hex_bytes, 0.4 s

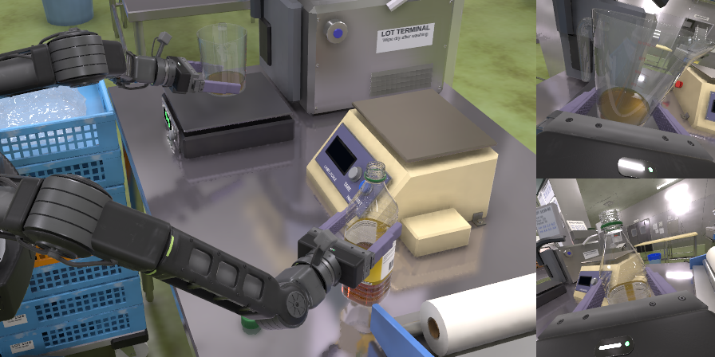R 170 737 990, 62 -1 79, 79 0 -62, 79. L -113 759 1613, 87 30 38, 40 0 -92, 107. Camera 895, -1 55 84, 100 1 0

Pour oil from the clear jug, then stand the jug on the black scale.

8008008008008008005107BE7F48198008008001DA
